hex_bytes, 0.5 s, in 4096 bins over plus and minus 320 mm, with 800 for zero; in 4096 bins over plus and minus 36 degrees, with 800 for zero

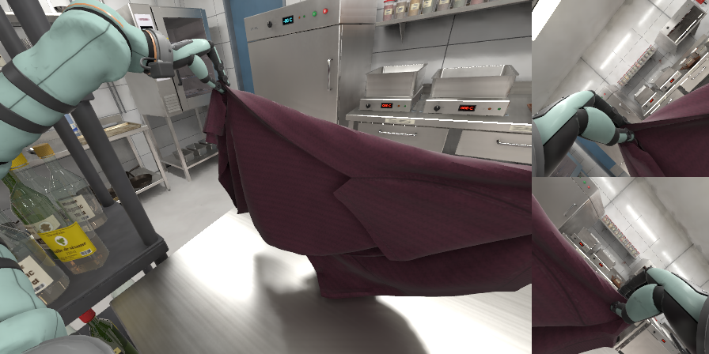R 324 161 183, 33 85 41, 53 -53 67, 0, tips 13 37 102, 17 49 105, 5 48 105. L -90 40 466, 38 79 49, -49 62 -62, 0, tips 13 -28 106, 18 -40 105, 3 -41 106. Base. Head 38 20. Camera 504, -6 49 87, 99 12 0

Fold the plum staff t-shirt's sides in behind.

7FC7ED823800800800FFF80080080080080080080080080080281C828800800800FFF800800800800800800800800800800800800800800
